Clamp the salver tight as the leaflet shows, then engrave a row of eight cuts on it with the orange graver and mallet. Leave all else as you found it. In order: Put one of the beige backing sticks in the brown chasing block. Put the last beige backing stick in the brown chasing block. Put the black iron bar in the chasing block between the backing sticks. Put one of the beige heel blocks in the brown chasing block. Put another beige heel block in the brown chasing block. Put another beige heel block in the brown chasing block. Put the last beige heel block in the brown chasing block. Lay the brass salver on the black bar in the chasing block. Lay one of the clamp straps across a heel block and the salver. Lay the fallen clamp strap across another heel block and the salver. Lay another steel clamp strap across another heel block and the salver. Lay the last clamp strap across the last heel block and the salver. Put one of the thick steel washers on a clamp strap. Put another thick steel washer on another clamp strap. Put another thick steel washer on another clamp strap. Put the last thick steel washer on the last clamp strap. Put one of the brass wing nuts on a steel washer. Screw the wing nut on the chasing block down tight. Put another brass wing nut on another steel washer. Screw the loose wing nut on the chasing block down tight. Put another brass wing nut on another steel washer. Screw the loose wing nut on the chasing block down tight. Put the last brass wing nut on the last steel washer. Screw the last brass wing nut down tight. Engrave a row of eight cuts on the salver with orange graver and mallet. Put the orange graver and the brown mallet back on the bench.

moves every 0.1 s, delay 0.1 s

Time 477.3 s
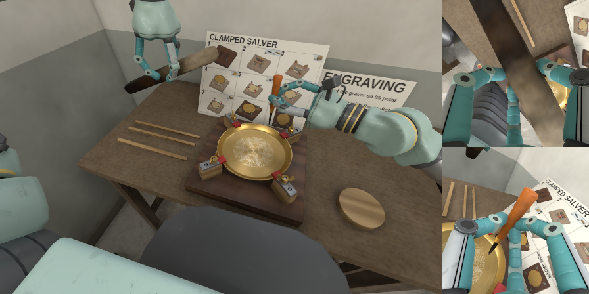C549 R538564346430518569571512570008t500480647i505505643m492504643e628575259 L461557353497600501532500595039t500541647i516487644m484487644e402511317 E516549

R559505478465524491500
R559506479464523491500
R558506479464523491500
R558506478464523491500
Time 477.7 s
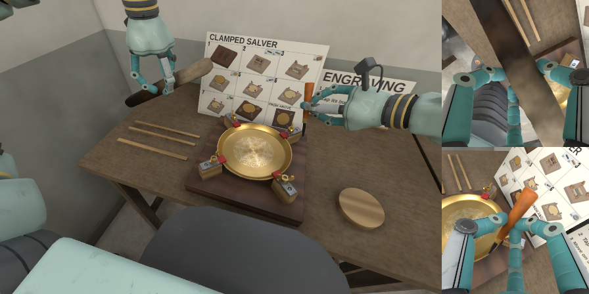C549 R557567340452552571588526541008t500480647i505505643m492504643e634559253 L460560351500600500532500595039t500541647i516487644m484487644e400513316 E516549

R558506478464523491500
R557506479464523491500
R558506479464523491500
R558506480463523490500
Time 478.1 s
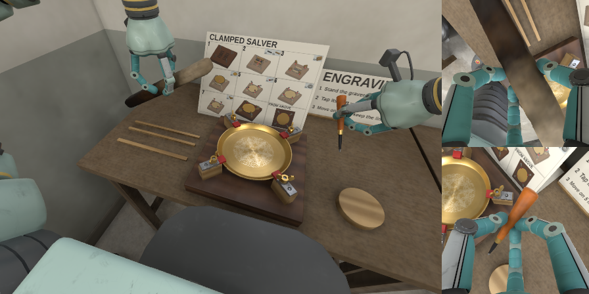C549 R578571333475581553596527505008t500480647i505505643m492504643e635546252 L460560351500600500532500595039t500541647i516487644m484487644e400513316 E516549

R557506480464523490500
R555506481465522491500
R552507483467521491500
R540511486474516493500
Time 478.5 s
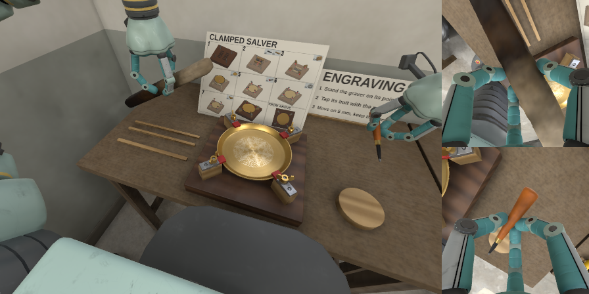C549 R597574326493598520595512472008t500480647i505505643m492504643e632536255 L460560350500600500532500595039t500541647i516487644m484487644e400513316 E516549

R527514491483510495500
R514511495491505497500
hold
hold
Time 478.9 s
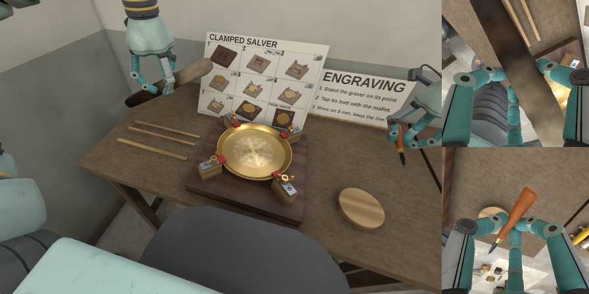C549 R606578322499600500591501459008t500480647i505505643m492504643e630533257 L460560350500600500532500595039t500541647i516487644m484487644e400513316 E516549

R500500499
hold
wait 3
R500499499 L500499500
hold
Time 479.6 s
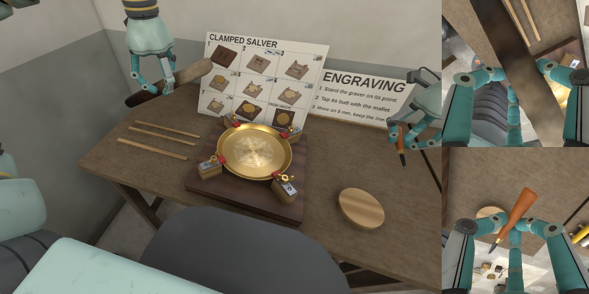C549 R606579322500600500591500459008t500480647i505505643m492504643e630533257 L460560350500600500532500595039t500541647i516487644m484487644e400513316 E516549

hold
hold
hold
R508507505 L499501505500488500500
R517517512500499500500 L498505511500475499500
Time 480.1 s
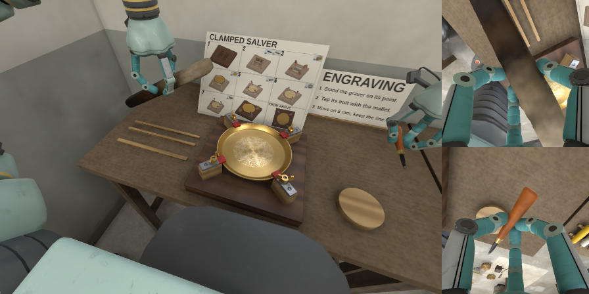C549 R607579322500600500591500459008t500480647i505505643m492504643e630534258 L460560351500600500532500595039t500541647i516487644m484487644e400513316 E516549

R529531523500498500500 L497509518500461499500
R538540531501497500500 L496512522500452500500
R545547535501497500500 L495514524500447500500
R547549536501497500500 L495514525500445500500
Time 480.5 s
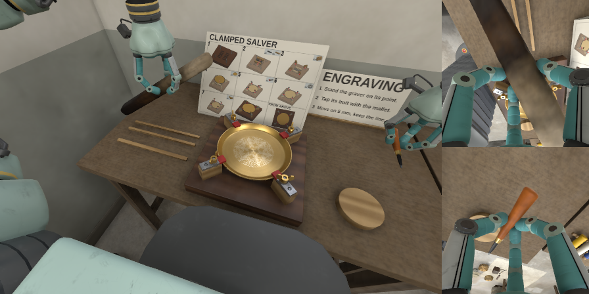C549 R616589331500600500592500461008t500480647i505505643m492504643e629539263 L459564357500600500489500599039t500541647i516487644m484487644e401517319 E516549

R545547533501497499500 L495514525501444500500
R539543529501497499500 L495513525501444500500
R527538520 L495514525500444500500
R515532511 L494514525500444500500
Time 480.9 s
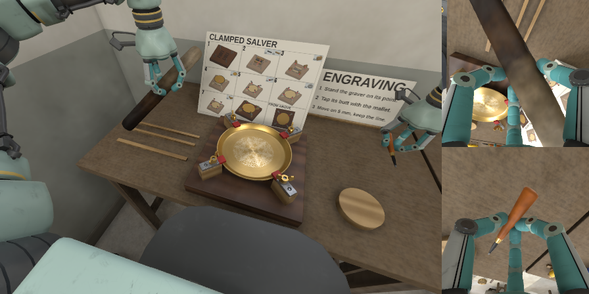C549 R630605341499600500593500464008t500480647i505505643m492504643e623547272 L458569366501600500432500573039t500541647i516487644m484487644e403522322 E516549

R506521504 L495514524500444500500
L495513524500444501500
L495514524500444500500
L495514525500444500500
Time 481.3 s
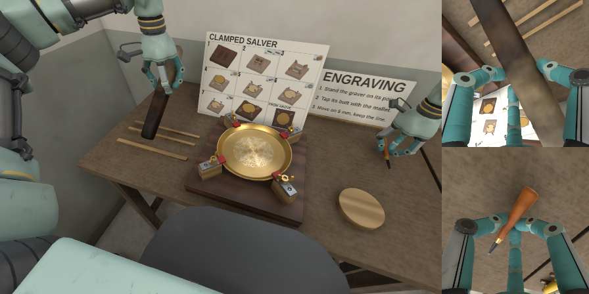C549 R633612344500600500593500464008t500480647i505505643m492504643e622550273 L456574374500600500402501518039t500541647i516487644m484487644e406527325 E516549

L495514525501444500500
L495514525500444500500
L495514525500444500500
L495514524500444500500
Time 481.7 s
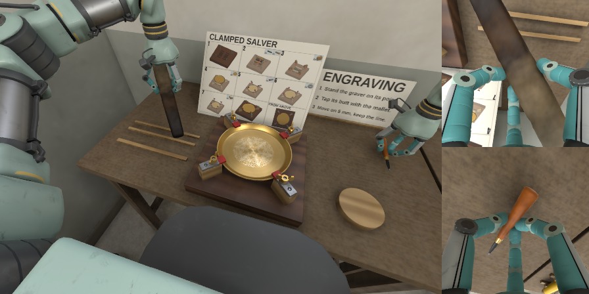C549 R633612344500600500593500464008t500480647i505505643m492504643e622550273 L454580383501600500411501455039t500541647i516487644m484487644e410532329 E516549

L495514524500444501500
L495515521500448501500
L497518516501462500500
L498521509501478500500
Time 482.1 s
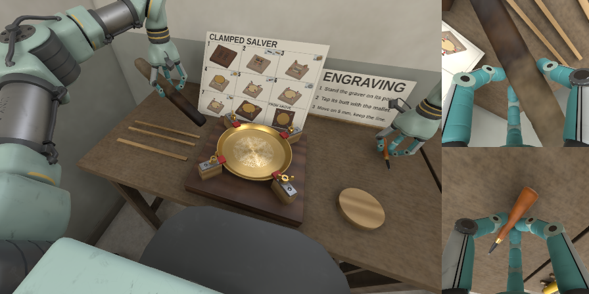C549 R633612344500600500593500464008t500480647i505505643m492504643e622550273 L453585391500600500453500411039t500541647i516487644m484487644e415537332 E516549

L499516503
hold
hold
R500499498 L500498498500500500500
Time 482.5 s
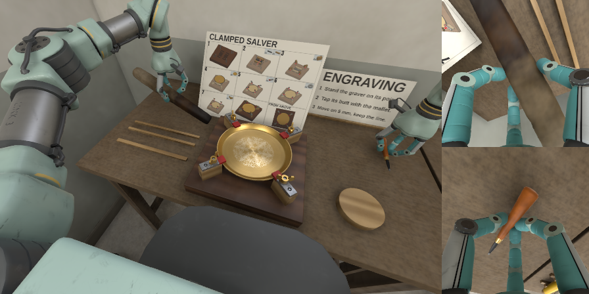C549 R633612344500600500593500464008t500480647i505505643m492504643e622550273 L453591393500600501465501406039t500541647i516487644m484487644e415540332 E516549

hold
hold
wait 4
R499504498 L499506498
R498510498 L498514498
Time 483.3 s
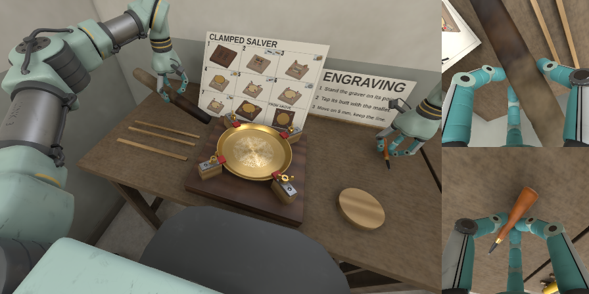C549 R633612344500600500593500464008t500480647i505505643m492504643e622550273 L453591393500600501465501406039t500541647i516487644m484487644e415540332 E516549

R498513498 L496521498
R498512498 L494523500
R499507499 L492524501
L490524501
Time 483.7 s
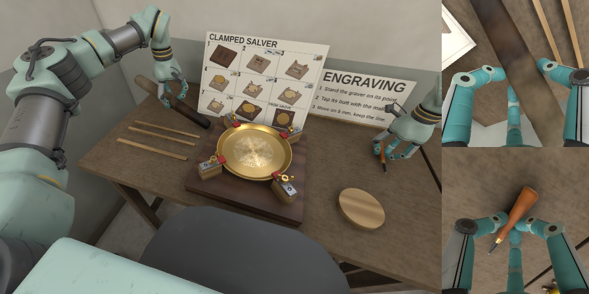C549 R633617343500600500593500464008t500480647i505505643m492504643e622553273 L451599393500600500465501406039t500541647i516487643m483487644e414545332 E516549

L490525501i499523493m502523492
Rm504486494 L491526501
L494527501i500523495m504522492
L495527500
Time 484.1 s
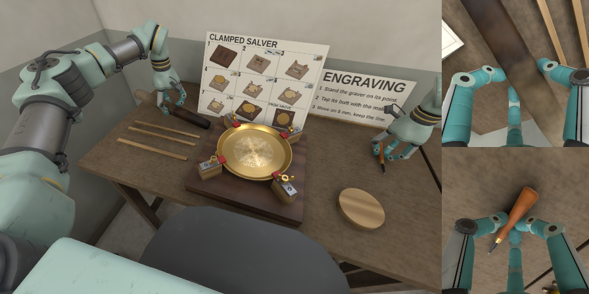C549 R633617344500600500593500464008t500480647i505505643m492504643e622553273 L448608394501600500465500406040t500541647i515487643m482487645e413550332 E516549

L497523500
L497519499
R500499498 L499512499
Lm505523491
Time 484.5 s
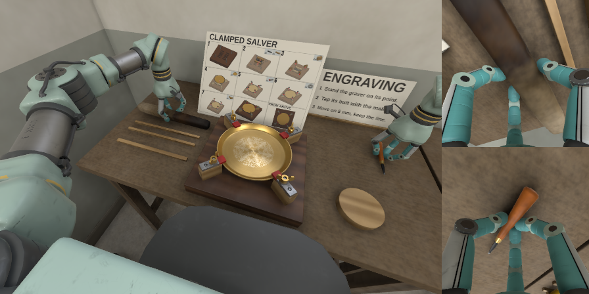C549 R633617344500600500593500464008t500480647i505505643m492504643e622553273 L447615394501600500465500406040t500541647i516487643m482487645e413554332 E516549

hold
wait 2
Rt500515493i497494497m503495497 L500499498t500480495i497507498m504511496
R499499498t500501500i499500500m501500500 Lt500499500i499500500m501500500
Rt500498500i501500500m499500500 Lt500502500i501499500m499499500
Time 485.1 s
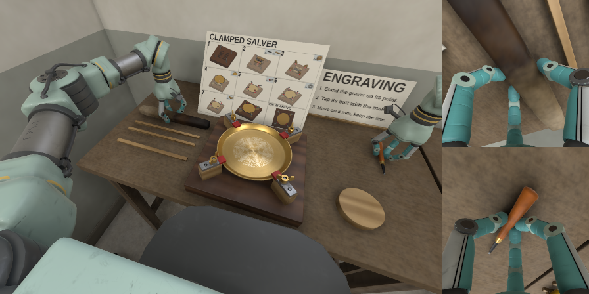C549 R633617343500600500593500464009t500480647i505506643m492505643e622553273 L447616394501600500465500406040t500541647i515486643m482486645e413555332 E516549

Rt500497500i503500500m497500500 Lt500503500i503500500m497500500
R499499499t500497500i504501500m496501500 L500498499t500503500i505499500m496499500
Rt500493499i513506501m489505501 Lt500507500i514495502m487495501
Rt500485499i522511502m481510502 Lt500510500i525490503m477490501
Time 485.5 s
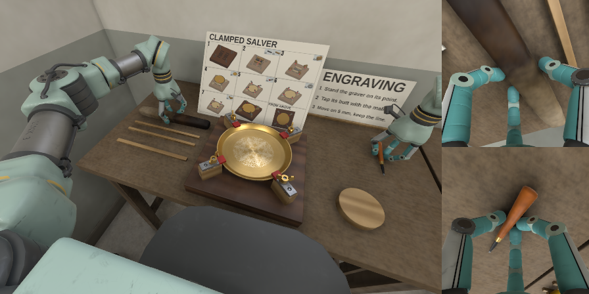C549 R633617343500600500593500464016t500475647i508507644m489506644e622553273 L447616395501600500465501406048t500545647i518484643m479485645e413555332 E516549

Rt500488499i520510502m483510502 Lt500506500i520492503m482492501
Rt500495500i513506502m488507502 Lt500500499i512496501
Ri506502501m494504501 Lt500495500m497499500
Ri503501501 Lt500495500
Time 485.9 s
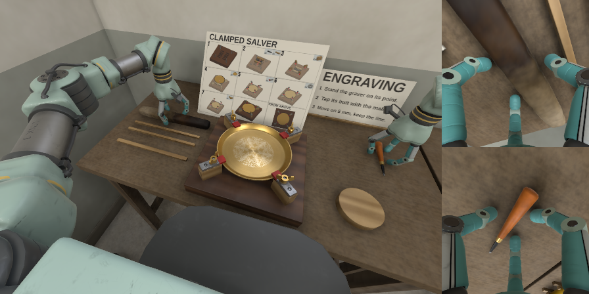C549 R633617344500600500593500464053t500463646i529517646m471516646e622553273 L447616395500600500465500406080t500551647i540476646m460476646e413555332 E516549

Li501500500
hold
hold
R500492498 L499491499
R500481498 L499479499
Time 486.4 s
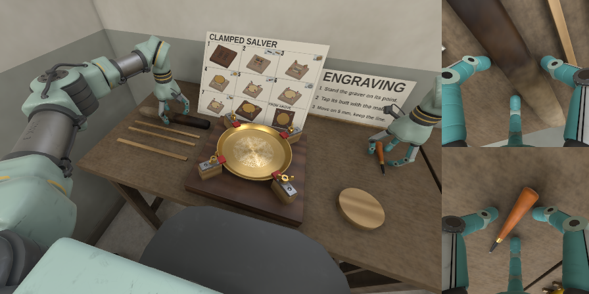C549 R633617344500600500593500464055t500464647i530518647m470517646e622553273 L447616395500600500465500406078t500548647i540477646m460476646e413554332 E516549

R499470497 L499466496500501500500
R497461495 L498458490500503500500
R492458484 L496453476500509500500
R485456468 L492451458500516500500
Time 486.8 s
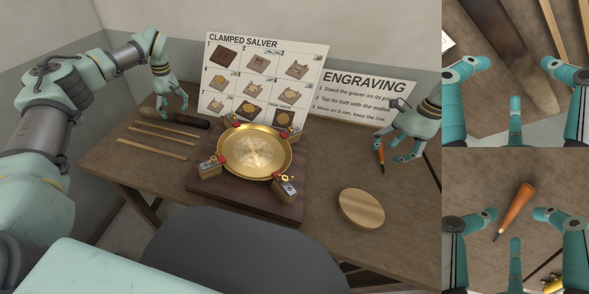C549 R632608343500600501594500465055t500464647i530518647m470518646e624547271 L447606393500600500463501407078t500548647i540477646m460476646e410548331 E516549

R479457453 L489450442499523500500
R474456444 L488451433499526500500
R471457440e521484455 L488451429499528500500
R471457439e518486455 L488451429499528500500
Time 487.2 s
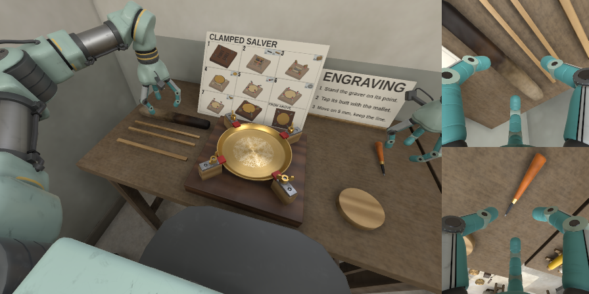C549 R626594329501600501593500465055t500464647i530518647m470518646e632540255 L444590376500600501442501419078t500547647i540477646m460476646e394539322 E516549

R471458439 L488455435499526500500
R471458440 L490463446499522500500
R474462445 L493474462499516500500
R478469455498500501500 L496485479
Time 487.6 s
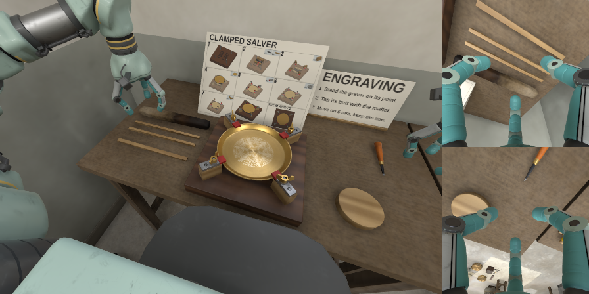C549 R617581309501600501593500464055t500464647i530518647m470518646e637536241 L440576356500600501421501439078t500547647i540477646m460476646e385533313 E516549

R485479468
R491488483 L500498497
hold
hold
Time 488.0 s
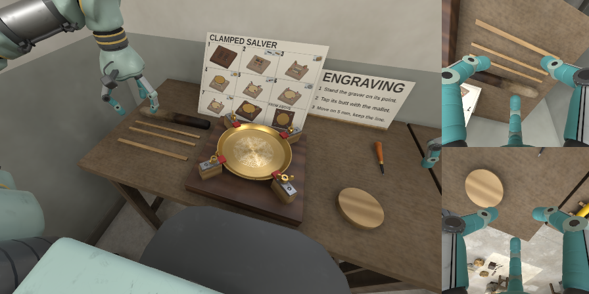C549 R612574300500600500593500464055t500464647i530518647m470518646e638534237 L440574352500600500418500443078t500547647i540477646m460476646e384533312 E516549

hold
hold
hold
hold
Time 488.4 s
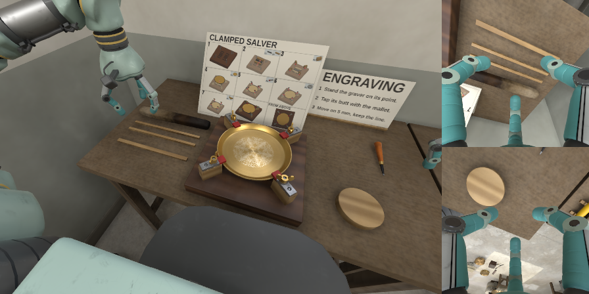C549 R612574299500600500593500465055t500464647i530518647m470518646e638534237 L440574352500600500418500443078t500547647i540477646m460476646e384533312 E516549

hold
hold
hold
hold
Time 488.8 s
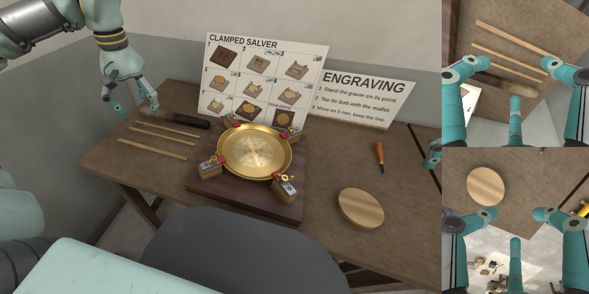C549 R612574299500600500594500465055t500464647i530518647m470518646e638534237 L440574352500600500418500443078t500547647i540477646m460476646e384533312 E516549

done
